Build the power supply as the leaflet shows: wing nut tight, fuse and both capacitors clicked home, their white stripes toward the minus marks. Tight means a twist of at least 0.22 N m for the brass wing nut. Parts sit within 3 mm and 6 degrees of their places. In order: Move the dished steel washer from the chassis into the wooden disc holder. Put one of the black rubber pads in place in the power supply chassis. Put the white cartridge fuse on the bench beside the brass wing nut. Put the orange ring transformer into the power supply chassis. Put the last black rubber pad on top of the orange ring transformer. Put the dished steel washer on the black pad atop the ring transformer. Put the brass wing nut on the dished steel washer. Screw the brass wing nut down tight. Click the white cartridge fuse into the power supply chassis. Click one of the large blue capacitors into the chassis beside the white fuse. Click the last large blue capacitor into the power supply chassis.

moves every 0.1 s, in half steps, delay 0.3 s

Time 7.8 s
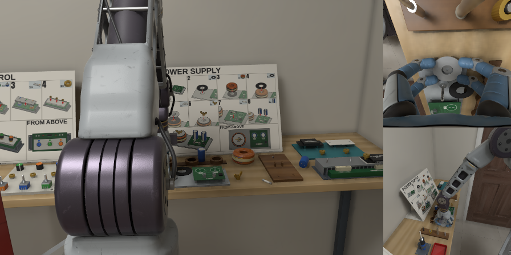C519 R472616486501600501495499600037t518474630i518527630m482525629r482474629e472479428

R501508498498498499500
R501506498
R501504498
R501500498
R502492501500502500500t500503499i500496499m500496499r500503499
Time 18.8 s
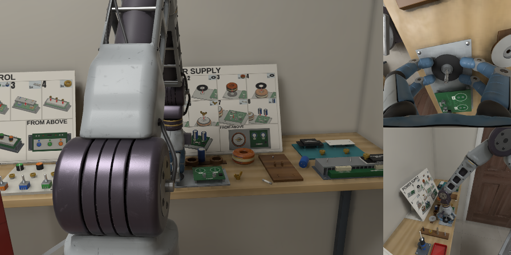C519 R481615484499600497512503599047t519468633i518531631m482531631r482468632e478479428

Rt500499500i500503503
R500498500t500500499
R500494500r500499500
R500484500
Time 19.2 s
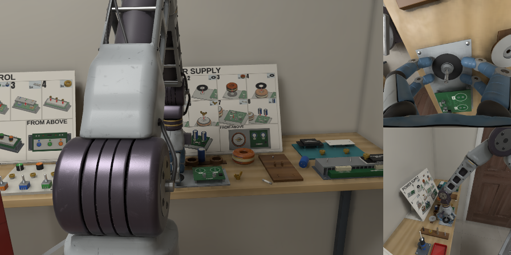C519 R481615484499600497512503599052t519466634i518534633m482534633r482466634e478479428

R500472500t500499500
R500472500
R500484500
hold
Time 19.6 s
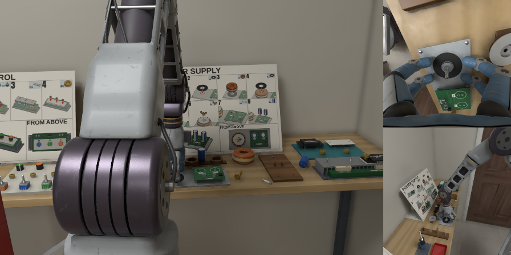C519 R481612484499600497512503599053t519466634i518535634m482534634r482466634e477477426

hold
hold
R507480500501482498500t500504497i500496497m500496497r500503497
R517458498505462496500t500508497i500493497m500493497r500507497
R528446495503448495500t500510497i500490497m500490497r500510497
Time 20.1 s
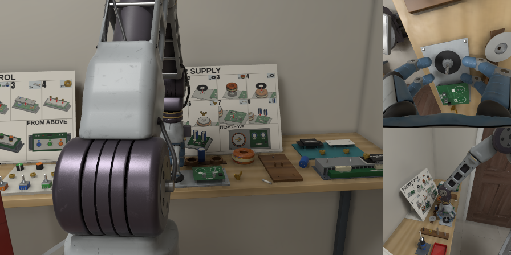C519 R481610484499600497512503599053t519465634i518535634m482534634r482466634e477476425

R535446495501440494500t500508499i500489499m500490499r500510499
R547450495498436492500t500505500i500495500m500495500r500506500
R554458494496434491500t500506500i500495500m500495500r500505500
R562472492493436492500t500502500i500496500m500496500r500504500
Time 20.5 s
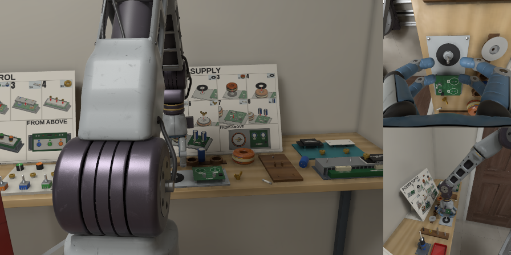C519 R486601483502600499482502598037t519474631i518527631m482526630r482473631e478470418

R569482492489436491500t500501500
R572492491486436492500t500497500i500499500m500499500r500501499
R572498491483436493500t500502498i500495498m500495498r500506497
R574502492482438492500t500501500i500499500m500499500r500501500
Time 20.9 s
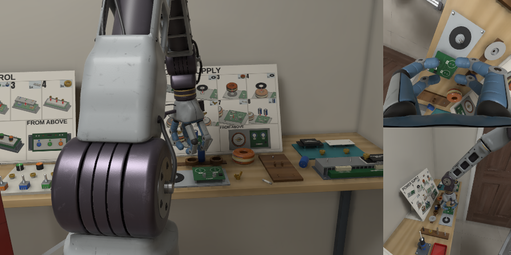C519 R499593482509600498438507578025t519480631i518520631m482520630r482480631e482467414

R574502492481438493500t500501500i500499500m500499500r500501500
R574500492480438495500t500501501i500502501m500502501r500498501
R572500491479438497500
R571502493479438497500
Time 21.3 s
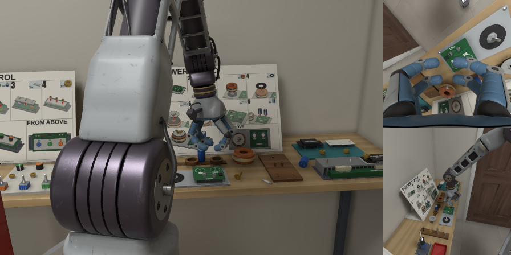C519 R515593479517598492410518540022t519480630i518517630m482517630r482483630e488469416

R572504491476438498500
R571510493473440498500
R568518493471442502500
R561526494472444505500
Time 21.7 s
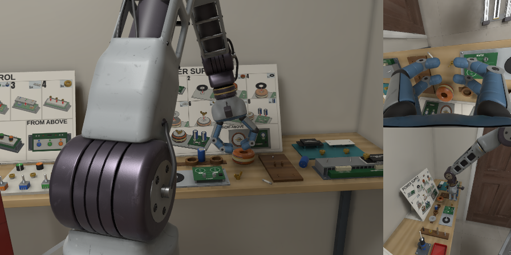C519 R531593477524596486403523492022t519481631i518519630m482519630r482482630e494473418

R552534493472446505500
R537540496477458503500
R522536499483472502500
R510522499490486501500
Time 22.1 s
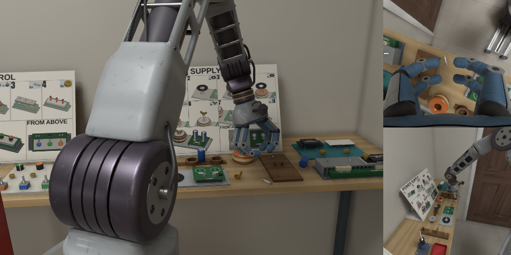C519 R545597475529593477416514448022t519481631i518519630m482519630r482481630e500479424

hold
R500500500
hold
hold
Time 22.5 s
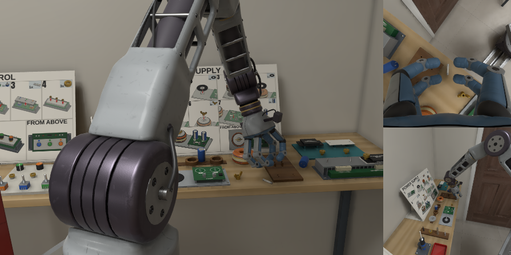C519 R550603475532591473426506433022t519481631i518519630m482519630r482481630e502484427

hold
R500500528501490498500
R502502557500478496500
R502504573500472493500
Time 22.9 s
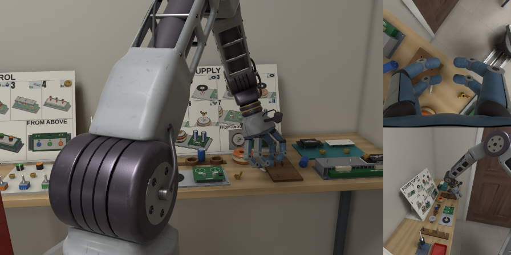C519 R550603475532591473426506433022t519481631i518519630m482519630r482481630e502484427

R503504575500472493500
R502510565500478496500
R504514546502484497500
R502510524
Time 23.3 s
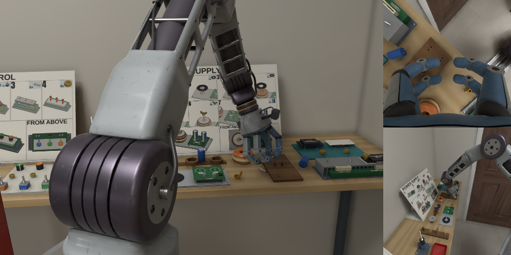C519 R550603485538590477436508424022t519481631i518519631m482519630r482481630e501488431

R499504509501496498500
hold
hold
R499516497500498500500t500502500i500498500m500499500r500501500
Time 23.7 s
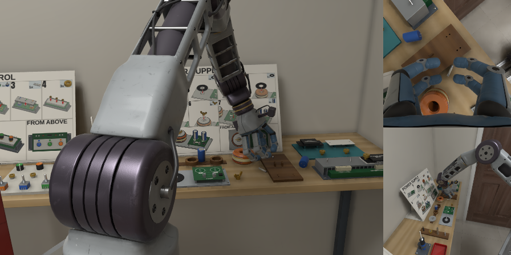C519 R551605496543589482446510416022t519481631i518519631m482519630r482481630e500493436

R499532497499496502500t500502499i500498499m500498499
R498536499499496502500t500506498i500493497m500493497r500507497
R498530499500496500500t500502500i500498500m500498500r500502500
R498524499t500502499i500496499m500496499r500504499
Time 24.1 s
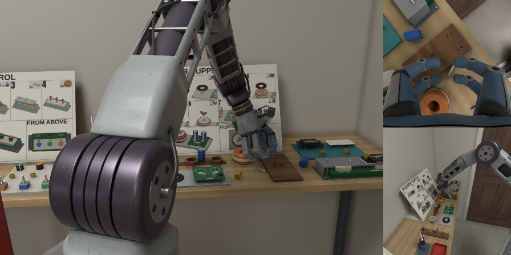C519 R551608495543588483447510415020t519482631i518518630m482519630r482482630e500494437

R500518500t500499501i500502502m500501502r500499502
Rr500499501
R499504497i500502501
R496500495500502500500
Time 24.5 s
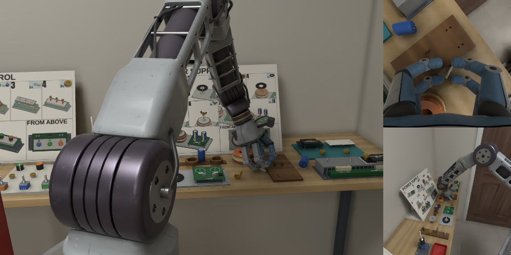C519 R550613495544588484449509414014t519485630i518515629m482515629r482485629e500497438

R494500494499504502500
R492500493496504502500
R495500493496506502500
R492502493496508502500
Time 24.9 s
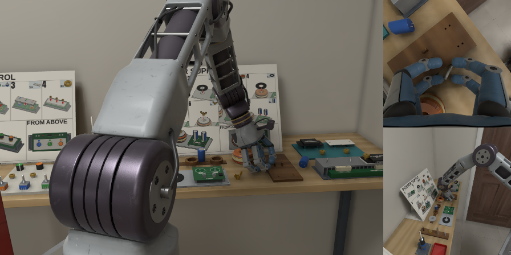C519 R550615495543589483448509415016t519485631i518516630m482515631r482485630e500497438

R493500492496508502500
R496500495496506502500
R498500496497506501500
hold
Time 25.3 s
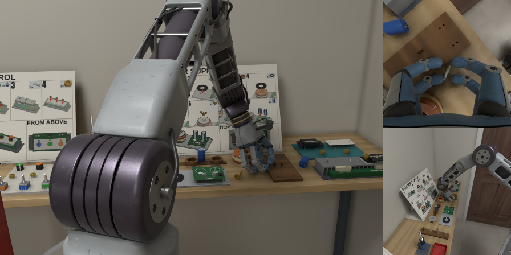C519 R548615493541589479444506417016t519484631i518516630m482515631r482484630e500498439

hold
hold
hold
R497500501502514501500t500501500i500499500m500499500
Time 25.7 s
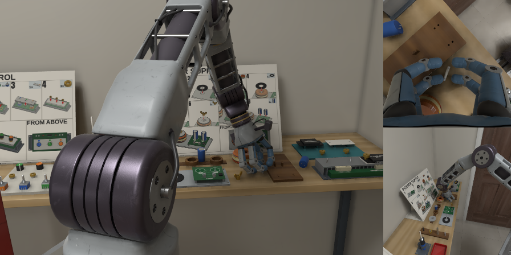C519 R548615492539589476442504419016t519484631i518516630m482515631r482484630e500498439

R497500501503530499500t500502499i500498499m500498499r500502499
R497500501501534498500t500504499i500495498m500495498r500505498
R496500500500530500500t500500501i500499500m500499500r500501500
R496500500500526500500t500499501m500501501
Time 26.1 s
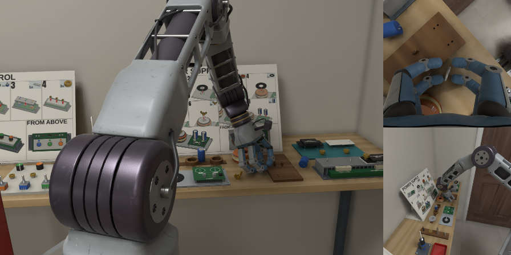C519 R547615492537589474436505423015t519485631i518516630m482515631r482484630e501500440

R497500501500522500500
R497502501500514500500r500499501
hold
R500502500
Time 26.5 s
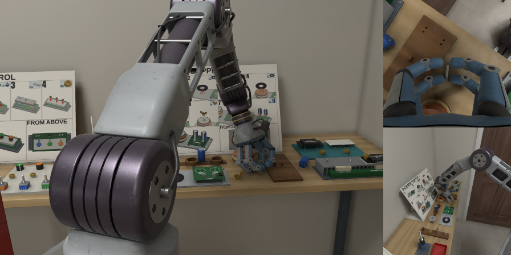C519 R546615492532589467421506439012t519486631i518514630m482513630r482486630e502503441

hold
hold
hold
R500500500499502502500t500504500i500497501m500497500r500503500
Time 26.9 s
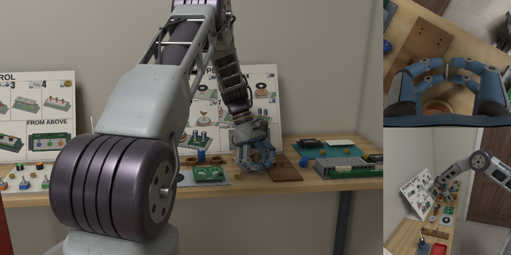C519 R546615492530589466418505442013t519486631i518514630m482514631r482486631e502504442

R500500500498504503500t500505500i500496501m500495500r500505500
Rt500505500i500495500m500495500r500505500
Rt500504500i500494500m500495500r500505500
Rt500504500i500495500m500495500r500505500
Rt500504500i500495500m500495500r500505500
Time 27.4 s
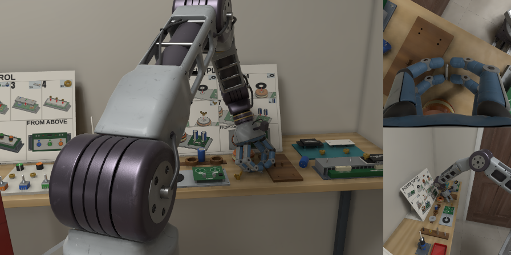C519 R546615492528589464417504444006t519490631i518511631m482511631r482489631e503505442

Rt500500499i500499499m500498499r500502499
R500502500t500501498i500496497m500495497r500505497
Rt500501497i500495496m500495496r500506496
Rt500505496i500491494m500490493r500510493
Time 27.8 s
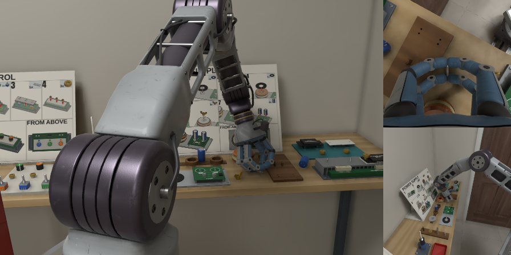C519 R546615492528589465417504444000t519494631i518507632m482508632r482492632e503505442

R500500500t500508495i500487492m500485490r500515490
R500498500t500508495i500487491m500484489r500516489
R500496500i500488492
R500492500
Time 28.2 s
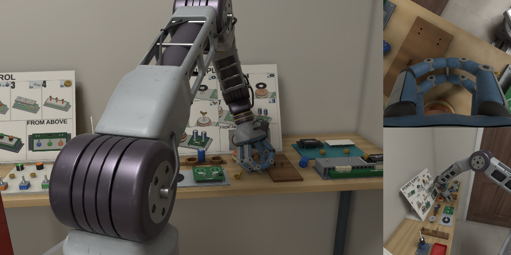C519 R546615492528589465417504444000t519493629i518505629m482508631r482492631e503505442

R500488500
R490472501500504500500
R475456504502512501500
R448456507503520502500
